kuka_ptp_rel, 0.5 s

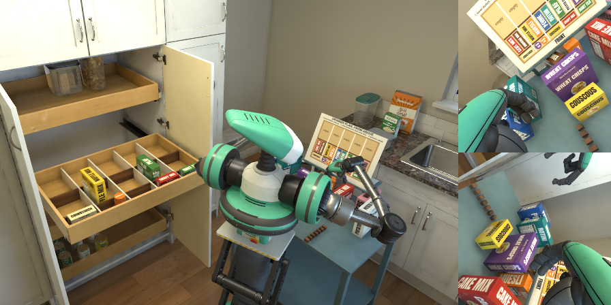R joints 36 66 -28 126 72 -64 -36, 460 -204 1136, 48 -16 -86, 30 95 -1, 61, tips 15 9 124, 24 85 126, 6 85 125, -10 40 66, -22 39 60. L joints 42 39 -30 120 45 -94 27, 471 141 1129, 1 1 -100, -95 32 0, 61, tips 15 -9 125, 23 -85 126, 7 -85 126, -10 -40 66, -21 -39 59. Torso joints 380. Base. Camera -1142 -456 2153, 76 41 -50, 49 -87 4

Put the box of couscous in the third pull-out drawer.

R: PTP_REL {A1 -2.58, A2 1.17, A3 0.72, A4 -7.18, A5 3.85, A6 4.06, A7 -8.85}
R: GRIP(61.6)
L: PTP_REL {A1 2.54, A2 -6.03, A3 -5.96, A4 -7.14, A5 -5.60, A6 2.99, A7 0.12}
L: GRIP(56.5)
L: SET_thumb({thumb_x 0.1, thumb_y -1.9, thumb_z 0.0})
L: SET_index({index_x -0.4, index_y 1.2, index_z 0.0})
L: SET_middle({middle_x -0.2, middle_y 2.0, middle_z 0.0})
L: SET_ring({ring_x 1.1, ring_y 0.0, ring_z 0.0})
L: SET_little({little_x -0.1, little_y 0.3, little_z -0.6})
SET_base({forward 0.0, left 0.0, turn_left 0.04})
